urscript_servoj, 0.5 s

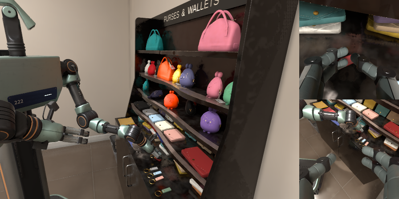R joints 36 17 100 81 -110 31, 525 -132 354, 2 83 -56, 99 7 14, 46, tips 0 -32 145, 12 31 147, -12 31 147. L joints 21 -2 71 -34 -64 144, 640 334 30, 47 48 -74, 71 -70 0, 4, tips 0 11 145, 12 -10 147, -12 -9 146. Torso joints 687. Camera 945 -489 630, -40 88 -28, 91 42 1
servoj([0.6214, 0.2993, 1.7369, 1.4151, -1.9134, 0.5411]) # right
rq_move(163) # right
set_thumb([0.000, -0.032, 0.145]) # right
set_index([0.012, 0.031, 0.147]) # right
set_middle([-0.012, 0.031, 0.147]) # right
servoj([0.3647, -0.0337, 1.2318, -0.6005, -1.1117, 2.5052]) # left
rq_move(248) # left
set_thumb([0.000, 0.011, 0.145]) # left
set_index([0.012, -0.010, 0.147]) # left
set_middle([-0.012, -0.009, 0.146]) # left
set_torso([0.687])

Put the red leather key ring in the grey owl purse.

servoj([0.6224, 0.2988, 1.7344, 1.4144, -1.9137, 0.5401]) # right
rq_move(162) # right
servoj([0.3396, -0.0511, 1.2575, -0.6170, -1.1155, 2.5083]) # left
set_thumb([0.000, 0.011, 0.146]) # left
set_middle([-0.012, -0.010, 0.147]) # left
